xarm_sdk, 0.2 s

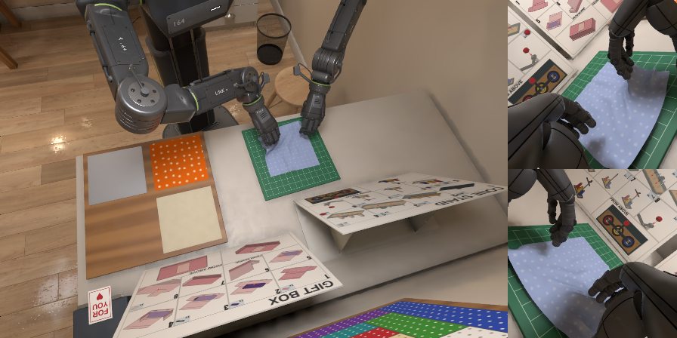R 444 40 894, -1 11 -99, 100 8 0, 57, tips 12 4 105, 18 74 105, 4 74 105, -10 74 102, -23 76 91. L 479 160 897, -7 -8 -99, -78 63 0, 57, tips 13 -5 104, 17 -74 105, 3 -74 105, -11 -75 102, -23 -73 92. Base. Camera 766 -301 1633, -29 28 -91, 57 82 6
right.set_servo_cartesian([443.8, 39.8, 894.2, 179.9, -6.5, 94.5])
right.set_gripper_position(603)
right.move_thumb(12.3, 4.5, 104.5)
right.move_index(18.1, 74.3, 105.4)
right.move_middle(3.6, 74.2, 105.0)
right.move_ring(-10.1, 74.2, 102.5)
right.move_little(-22.8, 75.6, 91.5)
left.set_servo_cartesian([478.9, 159.6, 897.2, 179.8, -6.0, -129.1])
left.set_gripper_position(600)
left.move_thumb(12.9, -4.8, 104.3)
left.move_index(17.2, -74.2, 105.3)
left.move_middle(3.1, -74.4, 105.2)
left.move_ring(-10.7, -74.7, 102.3)
left.move_little(-22.6, -73.1, 92.2)
base.move(0.0, 0.0, 0.0)

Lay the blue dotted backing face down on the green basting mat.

right.set_servo_cartesian([435.1, 39.0, 919.0, 180.1, -6.4, 94.5])
right.set_gripper_position(598)
right.move_thumb(12.2, 4.4, 104.7)
right.move_index(18.0, 74.4, 105.4)
right.move_middle(3.7, 74.3, 105.0)
right.move_little(-23.2, 75.6, 91.1)
left.set_servo_cartesian([472.3, 166.7, 922.3, 179.7, -6.0, -129.2])
left.set_gripper_position(604)
left.move_index(17.1, -74.1, 105.4)
left.move_ring(-10.7, -74.8, 102.3)
left.move_little(-23.8, -75.6, 91.8)
